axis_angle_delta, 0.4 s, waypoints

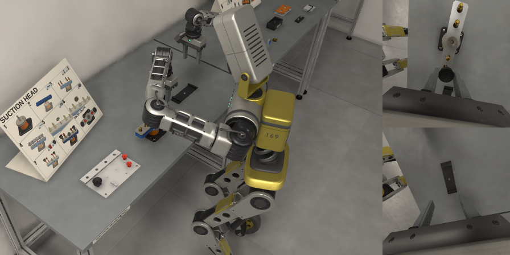R 341 -299 1053, 0 0 -100, 93 -37 0, 60. L 399 -58 1004, 0 0 -100, 93 -36 0, 34. Base. Camera 3 1228 2118, 15 -71 -69, -97 -25 5

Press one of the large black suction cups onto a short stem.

right position: 0.0 0.0 0.0; rotation: -0.47 -0.23 0.85 0.9
left position: -0.5 -1.3 -2.3; rotation: -0.85 -0.07 -0.53 0.4; gripper: 2.5
base: -0.1 0.0 0.0
